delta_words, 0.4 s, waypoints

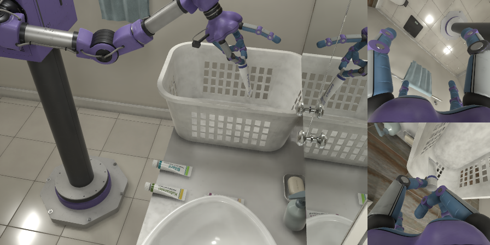R 202 754 1100, 56 81 -20, 33 0 94, 21, tips 0 -18 175, -26 0 113, 3 23 180, -140 0 161. L -223 661 1687, 0 100 0, -23 0 -97, 195, tips 0 110 179, 110 0 179, 0 -110 179, -110 0 179. Camera 1968, 0 70 72, 100 0 0

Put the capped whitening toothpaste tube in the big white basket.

R right 62 down 137 away 2 tipnear 1 tipright 3 close 15t500508495i500500500m499487493r500500499 L right 0 tipaway 0
